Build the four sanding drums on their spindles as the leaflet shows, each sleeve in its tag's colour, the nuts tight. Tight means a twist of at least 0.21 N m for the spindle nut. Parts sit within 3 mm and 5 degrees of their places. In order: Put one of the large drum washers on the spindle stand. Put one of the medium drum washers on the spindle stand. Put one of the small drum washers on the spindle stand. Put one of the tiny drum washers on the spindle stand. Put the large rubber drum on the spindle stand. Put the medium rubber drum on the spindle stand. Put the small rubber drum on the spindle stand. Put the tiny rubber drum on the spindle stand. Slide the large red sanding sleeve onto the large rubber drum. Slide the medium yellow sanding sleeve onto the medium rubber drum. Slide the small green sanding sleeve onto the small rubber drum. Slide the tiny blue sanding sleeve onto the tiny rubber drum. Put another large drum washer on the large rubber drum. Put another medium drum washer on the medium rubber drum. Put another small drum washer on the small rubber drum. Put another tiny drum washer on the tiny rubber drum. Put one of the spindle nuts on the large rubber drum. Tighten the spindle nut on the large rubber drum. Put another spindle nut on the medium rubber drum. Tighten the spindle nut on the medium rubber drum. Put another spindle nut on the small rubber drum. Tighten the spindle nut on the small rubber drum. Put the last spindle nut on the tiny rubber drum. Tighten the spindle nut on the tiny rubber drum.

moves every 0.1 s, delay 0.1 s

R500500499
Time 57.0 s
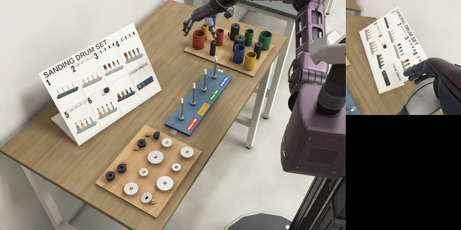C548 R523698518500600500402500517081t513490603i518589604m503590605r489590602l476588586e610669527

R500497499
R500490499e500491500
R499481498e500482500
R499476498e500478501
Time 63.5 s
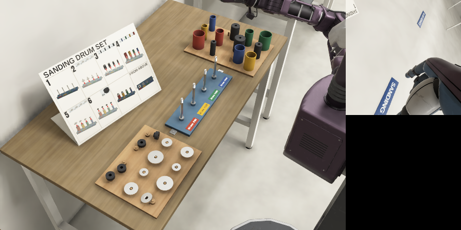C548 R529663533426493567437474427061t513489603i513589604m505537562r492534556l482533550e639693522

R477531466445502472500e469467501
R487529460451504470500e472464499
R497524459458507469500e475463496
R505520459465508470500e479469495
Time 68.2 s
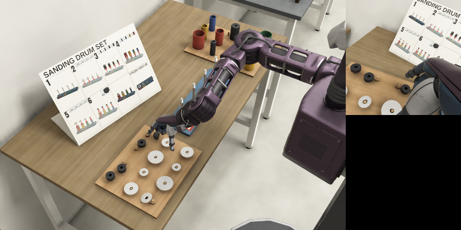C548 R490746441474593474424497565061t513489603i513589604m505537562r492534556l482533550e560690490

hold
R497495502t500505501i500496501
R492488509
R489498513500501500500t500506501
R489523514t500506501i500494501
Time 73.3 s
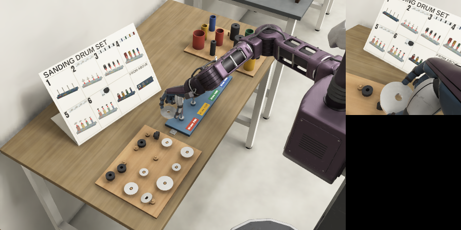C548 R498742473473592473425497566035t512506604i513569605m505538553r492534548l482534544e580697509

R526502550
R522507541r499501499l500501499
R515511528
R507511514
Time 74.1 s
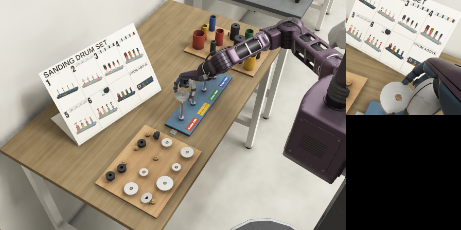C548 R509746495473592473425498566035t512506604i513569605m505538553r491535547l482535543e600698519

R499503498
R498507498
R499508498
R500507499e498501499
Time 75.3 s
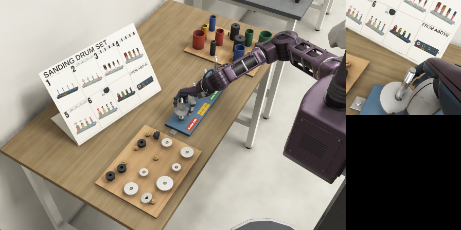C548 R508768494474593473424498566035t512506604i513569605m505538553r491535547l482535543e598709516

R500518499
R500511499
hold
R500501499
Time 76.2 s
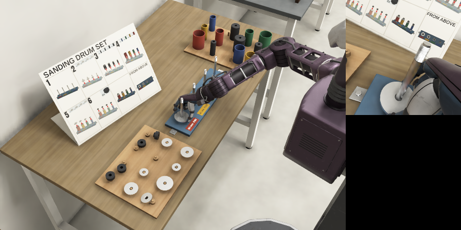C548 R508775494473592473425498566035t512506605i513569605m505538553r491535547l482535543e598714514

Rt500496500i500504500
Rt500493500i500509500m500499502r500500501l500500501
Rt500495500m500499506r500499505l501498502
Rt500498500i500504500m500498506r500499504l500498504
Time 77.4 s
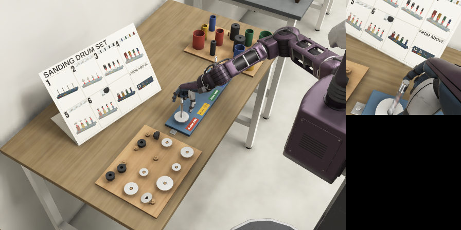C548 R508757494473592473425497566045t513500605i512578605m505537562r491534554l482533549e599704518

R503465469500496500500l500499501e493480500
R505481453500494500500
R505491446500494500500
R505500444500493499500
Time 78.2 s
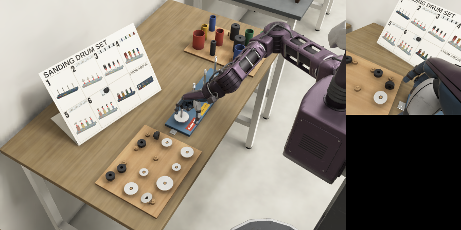C548 R511745463477593470416497554045t513500605i512578605m505537562r491534555l482533550e587700513

R502547479500499500500e492533486
R501545488e498531489
R501534494
R501521497
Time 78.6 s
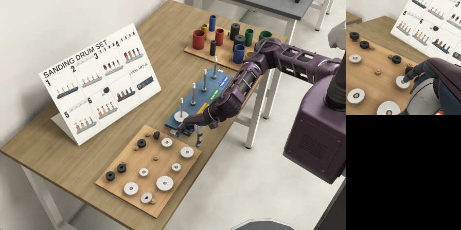C548 R513763453479593469415498552045t513500605i512578605m505537562r491534555l482533550e583712508

hold
hold
hold
R499509500t500501500
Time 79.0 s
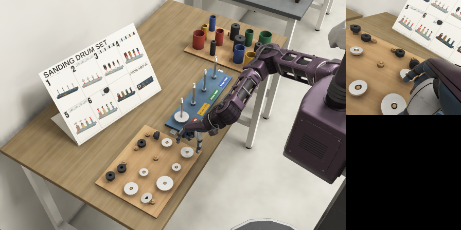C548 R513768453478593469415497552045t513500605i512578605m505537562r491534555l482533550e584716507

R499517500t500505501i500495501l501500499
R500522500t500503500i500497500l501500500
R500519500t500504500i500496500
R500511499t500507500i500493500m500500498r500500498l500500498
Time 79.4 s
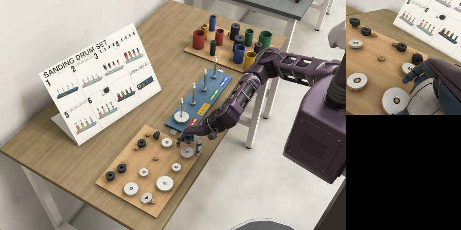C548 R513775453479593469415498552040t513504605i513575606m505537562r491534555l482533550e585719505

Rt500501500i500499500m500500501r500499500l500501500
R500500499t500498500i500502500m500500501r500500501l500500501
Rl500500501
hold
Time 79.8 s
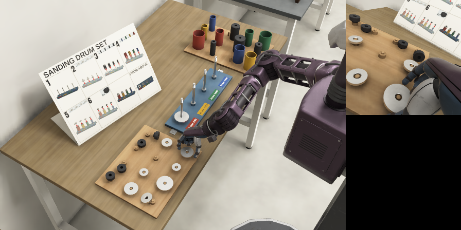C548 R513777453478593469415497552037t513505605i512573606m505537562r491534555l482533550e585721505

Rt500509500i500491500
Rt500503500i500496500m500500499r500500499
Rm499500500r500500499
Rt500502500i500496500
Rt500502500i500496500
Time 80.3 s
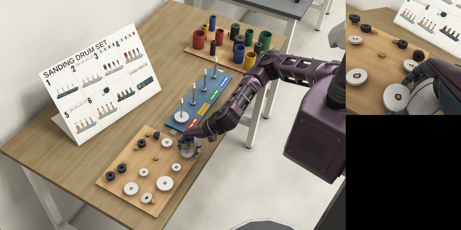C548 R513777453478593469415497552033t513508605i512570606m505537562r492534555l482533550e585721505

hold
Rt500499500m501500500r500500501
Rt500504499i500494499m501500499r500500499
Rt501509499i501490498m501500497r500500498l500500498
Rt501511499i501490499l501500498
R500496499t500513499i501489499m500500497r500500498
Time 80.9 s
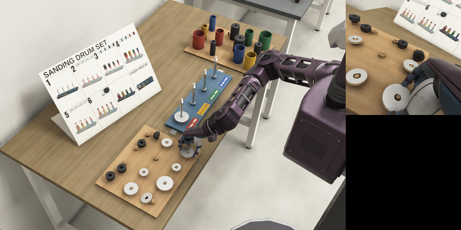C548 R513777453478593469415497552029t513509604i512565605m505537561r492534554l482533549e585721505

R500488499m500500497r500500498l501501498e497490503
R500475499i501489498r500500498e495481506
R500461500t501511499m500500497r500500498l500500498
R500451504
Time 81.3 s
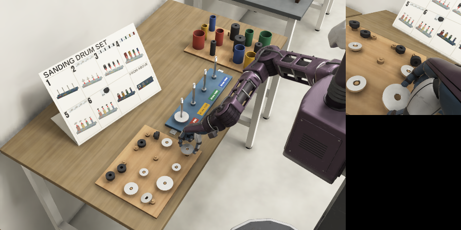C548 R513770453478593469415497552028t512510605i512565605m506537557r492534552l482534547e584717506

R501447509m500500497r500500498l500500498e502464514
R503449519500501500500e508462515
R504455530500503500500
R505467541500506500500m500501498r500501498l500501498
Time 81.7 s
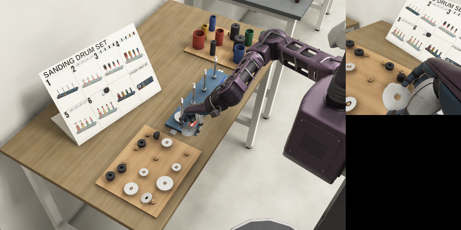C548 R513749459478593469415497553028t513510605i512564605m506537554r492534550l482534545e585704511

R506481548500507500500
R507491554500508500500e535488516
R507498556500508499500e535491514
R507499555501507499500r500501499l500501500e531494510
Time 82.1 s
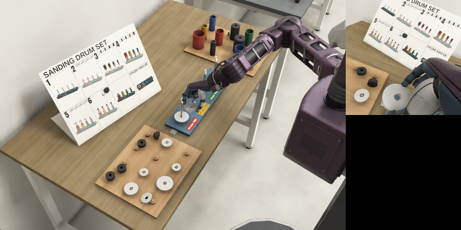C548 R516742477475592471420497560028t513510605i512564605m506538552r492535548l482534543e598696518

R507500555501507500500e530496508
R507500554501507500500e526496506
R507503553500508500500e521497504
R505506544500507500500
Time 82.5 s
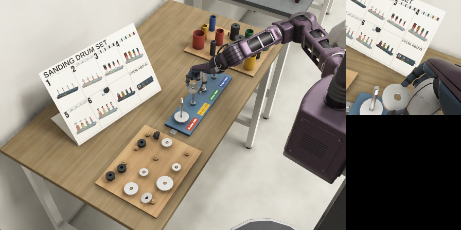C548 R519742502473593474427498569028t513510605i512564605m506538552r492535547l482535543e610694522

R504510531
R502511515
R501506505
hold
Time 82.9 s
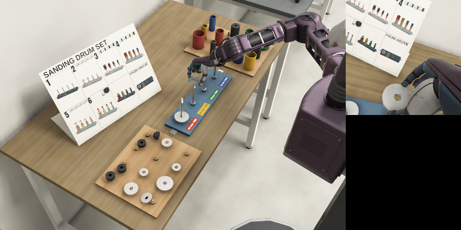C548 R520746514472593475431498572028t513510605i512564605m506538552r492535547l482535543e615695523

hold
R500499498
hold
hold
R499499498
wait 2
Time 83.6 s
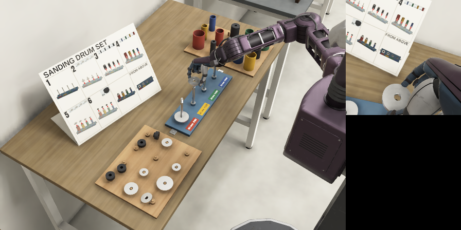C548 R520746514471593476431498572028t513510605i512564605m506538552r492535547l482535543e615695522

R500499498
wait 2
R500504499
R501508500
R501508500
R500506500
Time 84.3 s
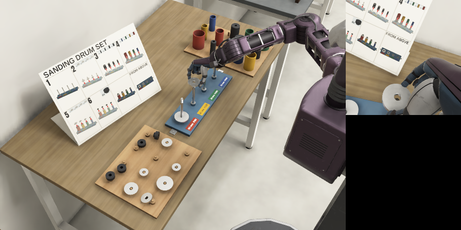C548 R520748514472593476431498572028t513510605i512564605m506538552r492535547l482535543e614696522

R500508499
R500512498
R500521498
R500531499
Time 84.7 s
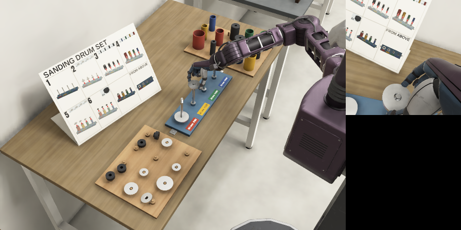C548 R520752514471593476431498572028t513510605i512564605m506538552r492535547l482535543e614698522

R500538499e496520496
R500540498e495521495
R500534498e496519495
R501527498e498515496
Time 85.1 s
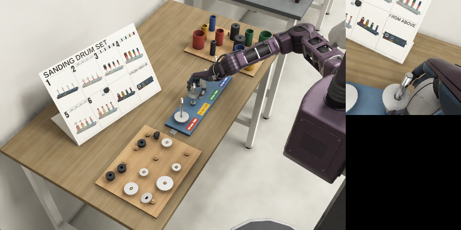C548 R520764514472593475431498572028t513510605i512564605m506538552r492535547l482535543e612706521

R500518498
R500511499
R500505499
hold
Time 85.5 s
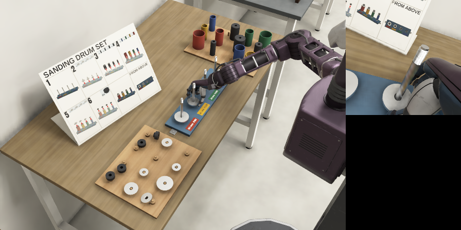C548 R520774514472593475431498572028t512510605i512565605m506538552r492535547l482535543e611711519

hold
hold
Rt500506500i501494500
Rt499500500i500500501
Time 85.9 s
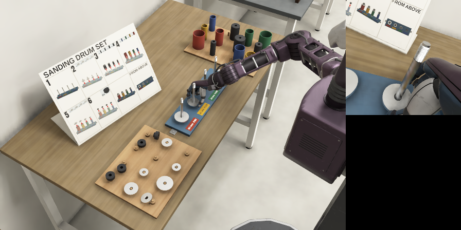C548 R520775514471593476431498572028t512510605i512565605m506538552r492535547l482535543e611711519

Rt500498500i500502500
Rt500496500i500504500
Rt501493500i500508499m500499502r500500501l500500501
Rt500495500m500499506r500498503l501498504
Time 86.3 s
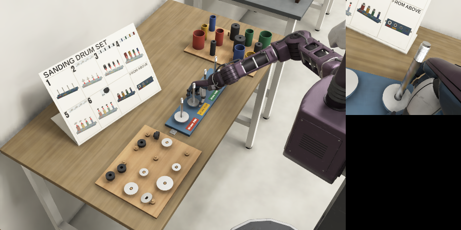C548 R520775514471593476431498572032t512508605i512567606m506538552r492535547l482535543e611711519

Rt500498500i500504500m500498506r500499505l500499503
Rt500501500m500499506r500499503l500498504
R500492499m500500504r500500502l500499503
R500479499m500501503r500500502
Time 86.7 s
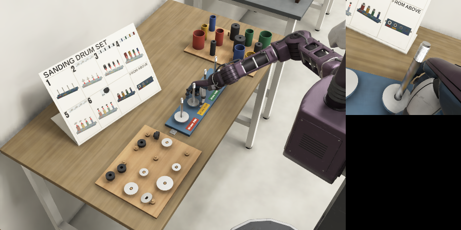C548 R520775514471593476431498572038t512504605i512574605m506536559r492534552l482533547e611711519

R500463498l501500502
R500451498m500500501r500500502e506472507
R500444498r500500502e506467507
R499442497e503467505
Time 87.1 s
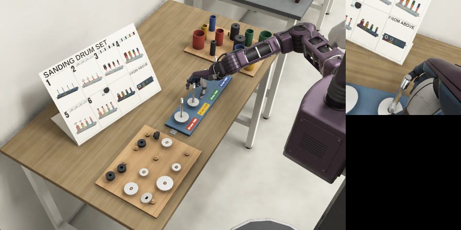C548 R520760514471593476431497572038t512505605i512574606m506536562r492534554l482533550e613704521

R493451486500502500500e494475502
R485468468500506500500r500500501e479487498
R478485454500509500500e461497492
R474494448500510500500
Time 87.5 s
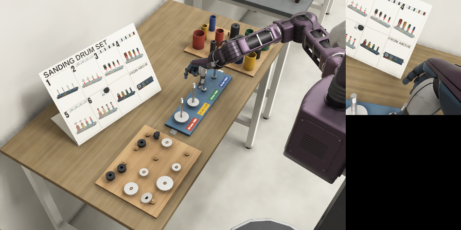C548 R517743506470593477435497576037t512505605i512574606m506536562r492534555l482533550e610694522

R473498447500510500500
R474500446500510500500e445495477
R474502446500511500500e442481471
R475505448501512500500e441476463
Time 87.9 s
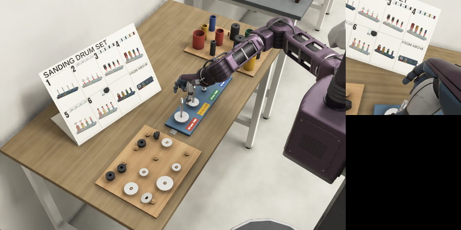C548 R506742486467593482447498584037t512505605i512573606m506536562r492534555l482533550e590695515

R477515452501511500500
R481528459500509500500
R486541469e463497462
R491547480500502500500e473500469
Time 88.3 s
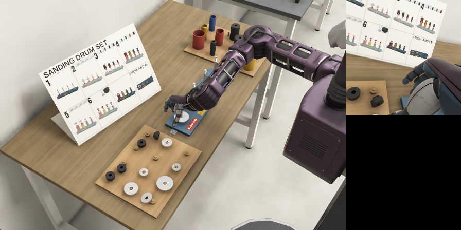C548 R497751468465593486459498591037t512505605i512573606m506536562r492534555l482533550e569693501

R495543490e485514480
R499536494e495526490
R500522498e499515496
R501510499
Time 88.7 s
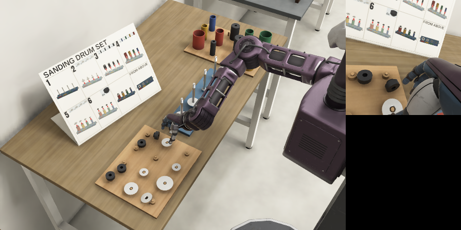C548 R494767464465593487460497592037t512505605i512573606m506536562r492534555l482533550e562696491

hold
hold
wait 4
R501500500
hold
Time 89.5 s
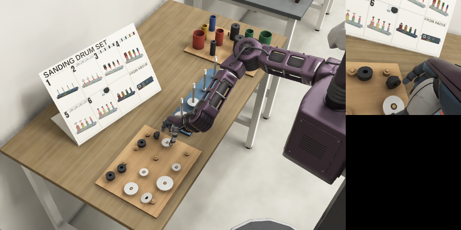C548 R495768464465593487460497591037t512505605i512573606m506536562r492534555l482533550e561698491

hold
hold
R500508499i500499500
R500517499t501505500i501494500m500500499r500500499l500500499
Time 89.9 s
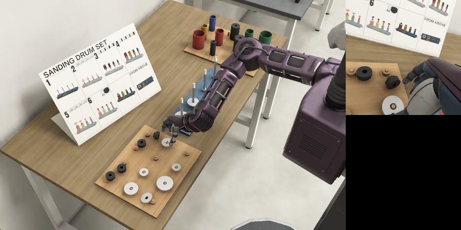C548 R495768464465593487460497591037t512505605i512573606m506536562r492534555l482533550e562698491

R500521498t501500500i500499500m499500500r499500500l500500501
R500519499t500505500i500495500m500500499r500500499l500500499e504522498
R500512499t499500500i500499500m500500501r500500501l500500501e504518499
Rt500505500i501494500m500500499r500500499l500500499
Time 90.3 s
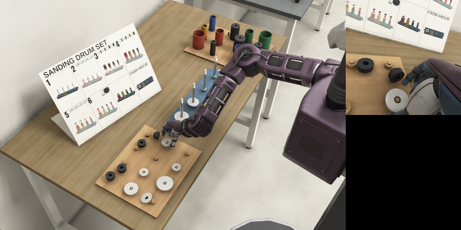C548 R494776464465593487460497591034t513507605i512570606m505536561r492534555l482533550e562705490

R501500499t500499500i500502500m500500501r500500501l500500501
Ri500503500
hold
Rt500509500i500496500
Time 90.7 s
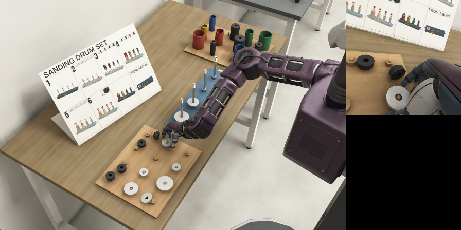C548 R495777464465593487460497591032t513509605i513569606m505536562r492534555l482533550e563707490

Rt500503500i500496500
Rt500504499i500495499m500500499r500500499l500500499
Rt500504500i500496500m500501500
Rt500504500i500495500
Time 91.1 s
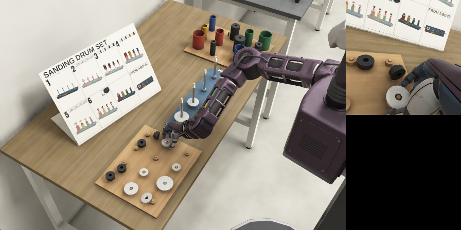C548 R495777464465593487460497591026t513513605i513566605m505536562r492534556l482533550e563707490

Rt500504500i500496500m500500501
Rt500502500i500498500
Rt500506499i500494499m500500499r500500499
Rt500510498i501490498m500500497r500500497l501500498
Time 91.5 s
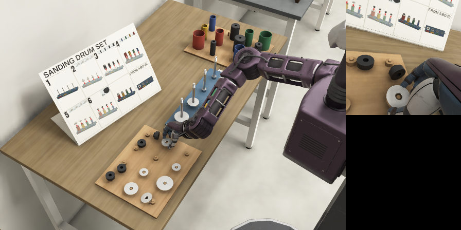C548 R495777464465593487460497591022t513515605i513563605m505537563r492534555l482533549e563707490

hold
Rt501511498i502488498m500500497
Ri501489498m500500497r500500498l500500498
Rr500500498
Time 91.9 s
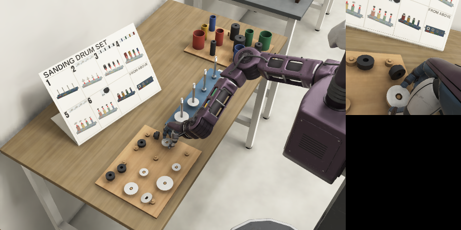C548 R495777464465593487460497591021t512516604i513562605m505537560r492534552l483533548e563707490

Rm500500497r500500498l500500498
R501496498
R501489498m500500497r500500498l500501498
R500477499
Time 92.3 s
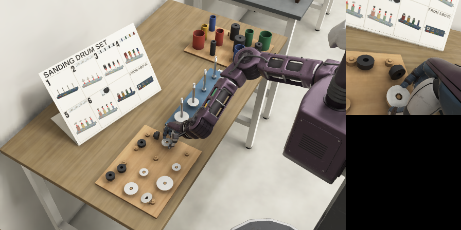C548 R495776464465593487460497591021t512516604i512562605m505537556r492534550l482533546e563706490

R500463500e501474509
R502453503m500501498r500501499l500501499e502465511
R505448507e504453512
R509450514
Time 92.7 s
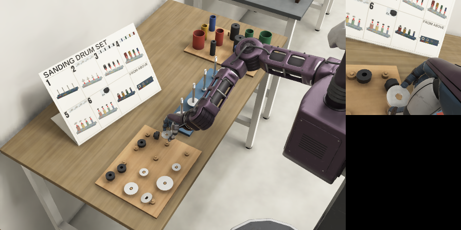C548 R495763464465593487460497591021t513516604i512562605m505537554r492534549l482534544e563697493

R513454523e516449516
R518464533r499501499l500500499e524458521
R522477540e532471526
R525489544e537486529
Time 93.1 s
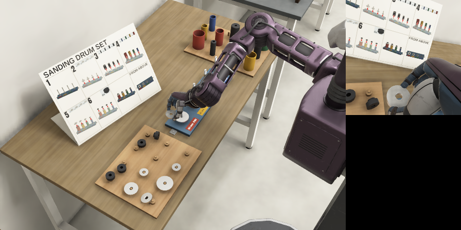C548 R500745473464593487460497591021t513516604i512562605m505538553r492535548l482535543e570678500

R526496548e540494529
R525498548e542503528
R526500547e543505525
R526500546e545502522
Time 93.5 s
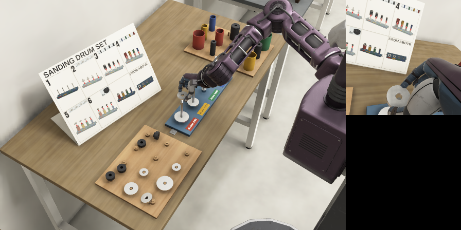C548 R509742490465593487460497591021t513516604i512562605m505538553r491535547l482535543e586675512

R526499547e543499517
R525499547e542500514
R526499548e541501511
R525501546e539503509
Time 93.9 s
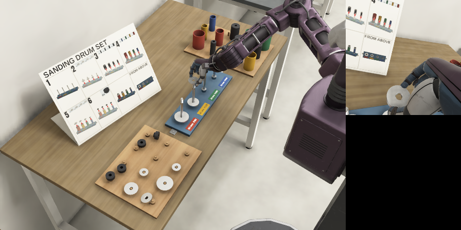C548 R521742512465593487460497591021t513516604i512562605m505538553r491535547l482535543e604676519

R524502545e536505507
R520506536e528511505
R514511524e518513503
R507511512e510512502
